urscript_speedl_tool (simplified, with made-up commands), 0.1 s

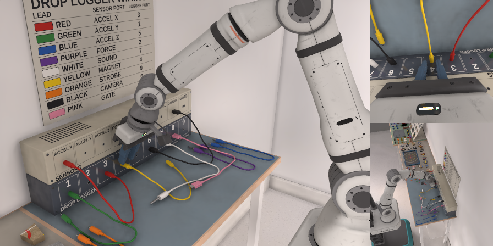R -156 454 841, -35 90 25, -58 0 -81, 23. Camera 1340, 0 39 92, 100 0 0

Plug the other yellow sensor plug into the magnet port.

speedl(in_tool([-0.050, -0.002, -0.252, 0.00, 0.00, 0.00]), a=5)
rq_move(201)
